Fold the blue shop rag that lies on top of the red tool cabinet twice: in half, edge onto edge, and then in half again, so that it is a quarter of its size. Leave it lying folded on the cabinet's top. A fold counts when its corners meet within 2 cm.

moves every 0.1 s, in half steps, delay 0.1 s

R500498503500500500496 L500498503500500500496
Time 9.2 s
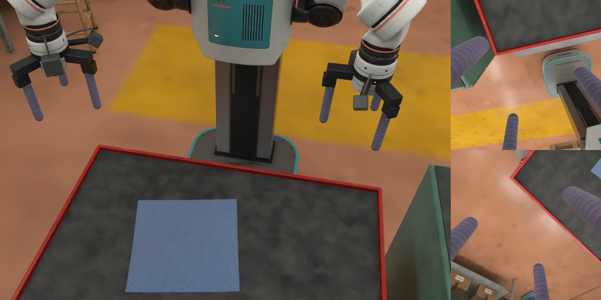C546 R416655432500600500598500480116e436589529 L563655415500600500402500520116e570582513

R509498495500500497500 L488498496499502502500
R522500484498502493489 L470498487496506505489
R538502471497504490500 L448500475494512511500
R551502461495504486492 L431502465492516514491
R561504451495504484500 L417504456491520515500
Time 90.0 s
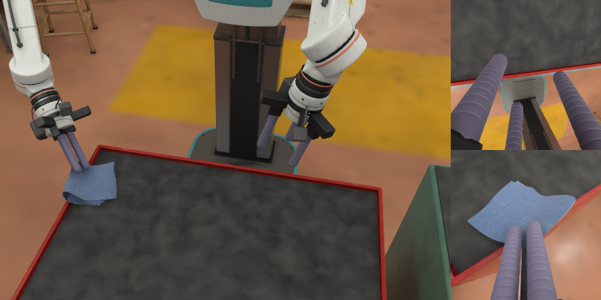C546 R416697421546560435488431428010e371603543 L525665408475597500403475499066e559560496

R502498501
hold
hold
R504486501503502502500
R507472498509504505500
R513464493517506508500e552428459
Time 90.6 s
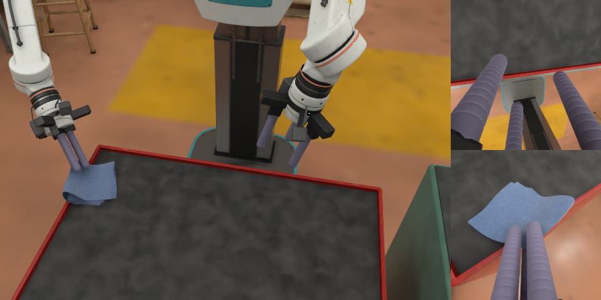C546 R416695421544563436488433426010e374598542 L525665408475597500403475499066e559560496

R517460491521508511500e572412452
R517458491525510514500e589408447
R519460489526510512500e596418448
R518462486526512512500e600432449
R519462485526512512500e605444449
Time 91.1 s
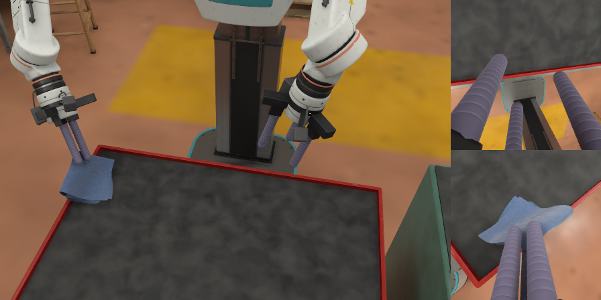C546 R421684417531580449486450414010e396575530 L525665408475597500403475499066e559560496

R522462484527512514500e609456447
R528464484527512514500
R531466483527512514500
R532468482529512512500
R533470480529512512500
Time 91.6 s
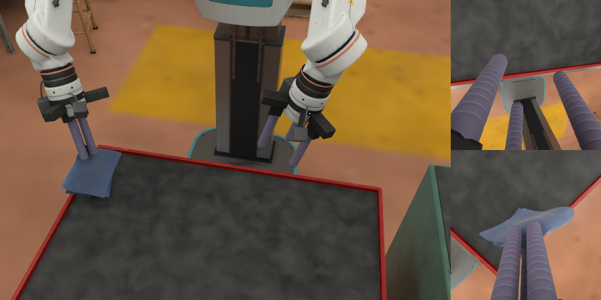C546 R427676412518593467482470406010e420566520 L525665408475597500403475499066e559560496

R535472481527512514500
R535474481527512514500
R538478484527514514500
R541482483524512511500
R542484485521510509500
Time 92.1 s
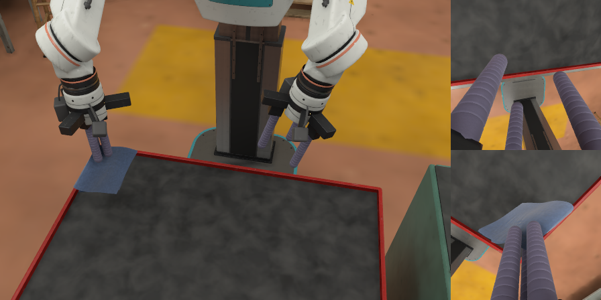C546 R438669406502600493471494404010e444576505 L526665408475597500403475499066e559560496

R545486487515506507500
R548488487
R549490489
R550492491
R552494492
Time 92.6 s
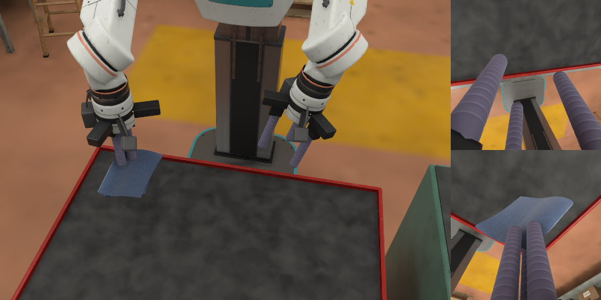C546 R450666401499600500469500405010e451584500 L526665408475597500403475499066e559560496

R553498493
R554500496
R552500497
R548500499
R539500502
